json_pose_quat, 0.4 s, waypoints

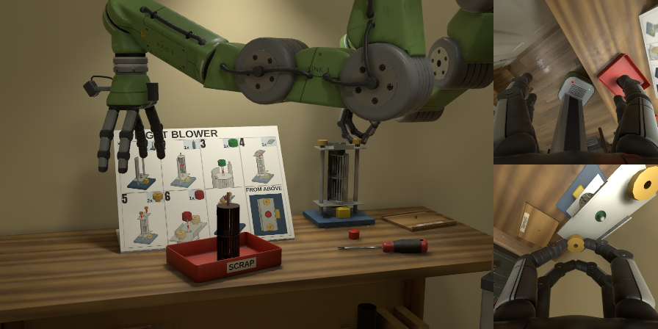R 543 -485 1078, 4 -15 -99, 97 23 0, 19, tips 19 -17 146, 18 18 146, -18 4 141, -18 -5 141. L 516 279 1116, 0 0 -100, 45 -89 0, 126, tips 18 74 147, 18 -74 147, -18 -74 147, -18 74 147. Base. Camera -372 916 1298, 68 -71 -18, -72 -69 0
{"right": {"position": [0.543, -0.485, 1.078], "rotation": [0.062, 0.618, 0.782, -0.047], "gripper": 0.019, "thumb": [0.019, -0.017, 0.146], "index": [0.018, 0.018, 0.146], "middle": [-0.018, 0.004, 0.141], "ring": [-0.018, -0.005, 0.141]}, "left": {"position": [0.516, 0.279, 1.116], "rotation": [0.001, 0.973, 0.229, -0.001], "gripper": 0.126, "thumb": [0.018, 0.074, 0.147], "index": [0.018, -0.074, 0.147], "middle": [-0.018, -0.074, 0.147], "ring": [-0.018, 0.074, 0.147]}, "base": [0.000, 0.000, 0.000]}

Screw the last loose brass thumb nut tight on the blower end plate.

{"right": {"position": [0.538, -0.486, 1.077], "rotation": [0.050, 0.727, 0.682, -0.056], "gripper": 0.005, "thumb": [0.019, 0.012, 0.130], "index": [0.018, -0.024, 0.121], "middle": [-0.018, -0.021, 0.124], "ring": [-0.018, 0.021, 0.125]}}
